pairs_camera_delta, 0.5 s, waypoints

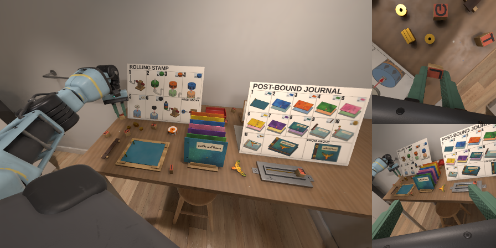R 367 166 25, -32 -36 87, 94 -2 34, 110. L -344 -52 701, 6 86 50, -92 24 -30, 23. Base. Head 30 40. Camera 463, 0 -77 -64

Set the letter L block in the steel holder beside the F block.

R: position x=+0 y=+0 z=+0 | L: position x=+61 y=+8 z=-82 rotation rx=+0.2 ry=-18.7 rz=-15.4 grip=-23 | base forward=+0 left=+0 turn_left=+0.0 | head pan=-0.1 tilt=+0.0
